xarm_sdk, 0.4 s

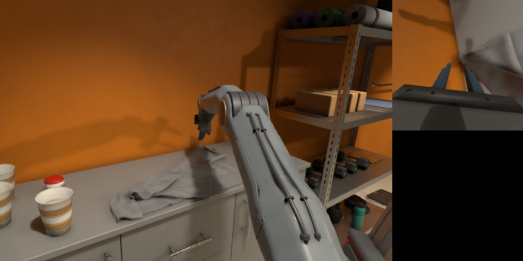R 389 -947 973, 22 -70 -67, -19 65 -74, 44. Camera 190 274 1349, 17 -94 -28, -98 -19 3
arm.set_servo_cartesian([388.7, -947.0, 973.2, -132.3, 0.6, -162.9])
arm.set_gripper_position(290)

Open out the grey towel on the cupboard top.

arm.set_servo_cartesian([368.9, -830.5, 1017.4, -154.6, 0.6, -167.3])
